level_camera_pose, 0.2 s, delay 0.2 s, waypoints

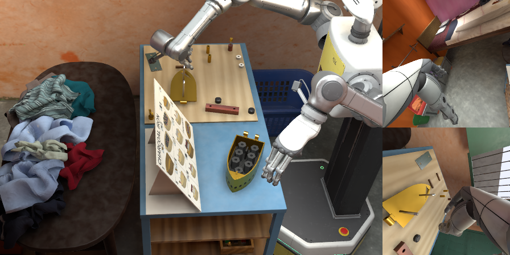R 36 1262 1629, 61 79 0, -8 6 100, 18, tips 15 27 135, 16 75 135, 7 47 80, -11 43 71. L 271 980 853, 0 100 0, 72 0 70, 104, tips 9 10 133, 25 -112 135, 7 -113 135, -11 -113 131. Base. Camera 1446, 2 71 71, 100 -3 0
R509816657561579500492506600018t500500500i500500500m500500500r500500500 L568745463500600500572500570104t500500500i500500500m500500500r500500500 B500500500

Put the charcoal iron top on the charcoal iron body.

R505825663564577499499503600018i500499500 L568745463500600500572500569104
